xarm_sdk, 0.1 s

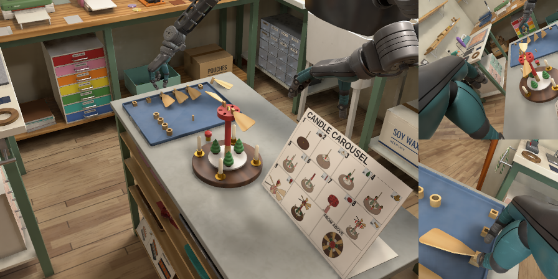R 435 -592 65, 0 23 -97, 100 1 0, 9, tips 15 30 124, 16 64 126, 7 43 74, -10 40 66. L 400 344 461, 7 -16 -98, -40 90 -18, 96, tips 15 12 123, 21 -106 124, 4 -106 125, -13 -107 122. Base. Camera 1013 968 956, -38 -72 -58, -88 47 -1
right.set_servo_cartesian([434.9, -591.5, 65.4, 179.9, -13.0, 90.4])
right.set_gripper_position(75)
right.move_thumb(15.5, 30.2, 124.2)
right.move_index(15.5, 64.0, 125.5)
right.move_middle(6.5, 43.3, 74.1)
right.move_ring(-9.7, 40.4, 65.6)
left.set_servo_cartesian([400.3, 344.1, 460.5, -169.9, 0.2, -156.1])
left.set_gripper_position(850)
left.move_thumb(15.1, 12.0, 123.1)
left.move_index(21.1, -105.7, 124.2)
left.move_middle(4.0, -106.2, 125.3)
left.move_ring(-12.5, -106.9, 121.5)
base.move(0.0, 0.0, 0.0)

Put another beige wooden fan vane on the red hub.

right.set_servo_cartesian([434.5, -591.7, 64.0, 179.9, -13.0, 90.5])
right.set_gripper_position(77)
right.move_thumb(15.5, 30.0, 124.2)
right.move_index(15.4, 63.9, 125.5)
right.move_middle(6.6, 43.5, 73.7)
right.move_ring(-9.7, 40.4, 65.7)
left.set_servo_cartesian([400.2, 343.8, 460.7, -169.9, 0.2, -156.1])
base.move(-0.2, 0.0, 0.0)
